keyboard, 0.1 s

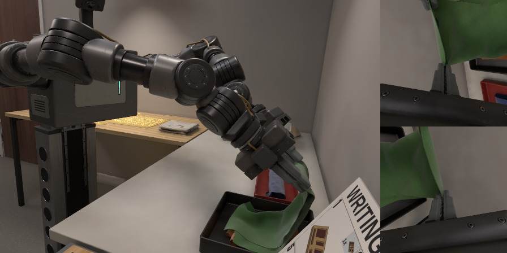R 224 202 451, 77 61 -17, 57 -79 -24, 3. L 261 192 571, 63 60 -50, -29 77 57, 2. Base. Camera 1161, 1 22 98, 100 -5 0

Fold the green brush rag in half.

R> a1 r4 s4 x3 L> a2 r1 s3 x2
